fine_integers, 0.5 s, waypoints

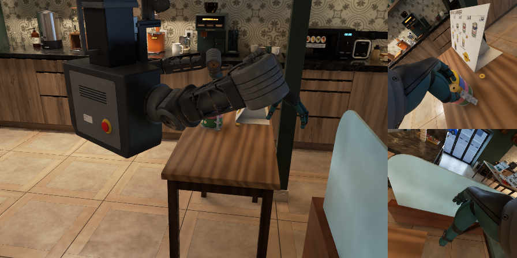R 362 -445 1053, 13 5 -99, 26 -96 -1, 96, tips 15 -12 123, 21 106 124, 4 106 125, -13 107 122. L 673 64 981, 1 0 -100, -89 -46 -1, 32, tips 16 -23 125, 24 -71 125, 7 -70 125, -10 -41 66. Base. Camera -628 -878 1438, 70 60 -38, 65 -76 0
36215,-44495,105337,-30748,-4094,-2186,9600,1496,-1195,12309,2111,10564,12424,396,10618,12530,-1254,10667,12163,67312,6391,98140,-26768,16348,-47,3240,1563,-2308,12479,2410,-7054,12510,655,-7043,12529,-1002,-4054,6594,0,0,0

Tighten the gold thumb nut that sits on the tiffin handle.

36224,-44526,105356,-30747,-4101,-2190,9600,1493,-1193,12310,2113,10562,12425,394,10616,12531,-1256,10666,12164,67080,6351,97416,-26658,16547,-37,2055,1463,-2908,12379,2410,-5954,12510,655,-5943,12529,-1000,-4072,6533,1,-1,-2
